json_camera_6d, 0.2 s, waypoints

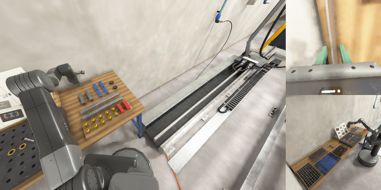R -609 -109 907, -19 36 91, 52 83 -21, 33. Base. Head -86 52. Camera 663, 0 -62 -79
{"arm": {"position": [-0.609, -0.109, 0.907], "rotation": [0.829, -0.438, 0.346, 0.524, 0.825, -0.211], "gripper": 0.033}, "base": [0.000, 0.000, 0.000], "head": [-1.500, 0.901]}

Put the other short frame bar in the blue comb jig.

{"arm": {"position": [-0.609, -0.108, 0.907], "rotation": [0.829, -0.438, 0.346, 0.524, 0.825, -0.210], "gripper": 0.020}, "base": [0.000, 0.000, 0.000], "head": [-1.499, 0.901]}
